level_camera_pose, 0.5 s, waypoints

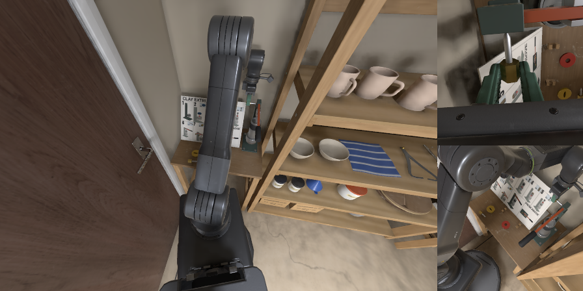R 169 490 721, 0 100 0, -17 0 -98, 23. Camera 794, 0 78 63, 100 0 0
R542623430500600500483500402023

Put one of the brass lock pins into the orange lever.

R545622430500600500482500402000
